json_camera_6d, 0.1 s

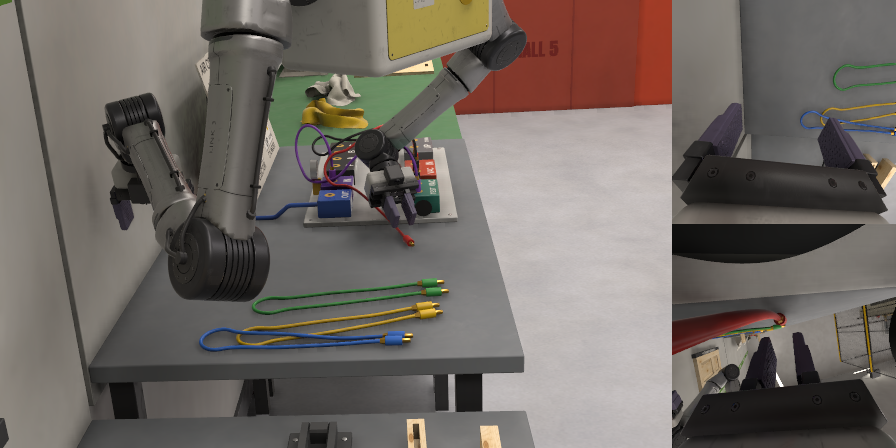R 131 -15 1769, 27 78 -57, 96 -16 25, 24. L -283 -10 1431, 8 82 57, 99 0 -15, 94. Base. Camera 665, -6 -93 -35
{"right": {"position": [0.131, -0.015, 1.769], "rotation": [-0.103, 0.609, 0.786, 0.957, -0.156, 0.246], "gripper": 0.024}, "left": {"position": [-0.283, -0.010, 1.431], "rotation": [0.123, -0.572, 0.811, 0.989, 0.002, -0.148], "gripper": 0.094}, "base": [0.000, 0.000, 0.000]}

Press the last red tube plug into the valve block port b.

{"right": {"position": [0.137, -0.001, 1.755], "rotation": [-0.102, 0.610, 0.786, 0.957, -0.155, 0.245], "gripper": 0.024}, "left": {"position": [-0.283, -0.010, 1.431], "rotation": [0.123, -0.573, 0.811, 0.989, 0.003, -0.148], "gripper": 0.094}, "base": [0.000, 0.000, 0.000]}
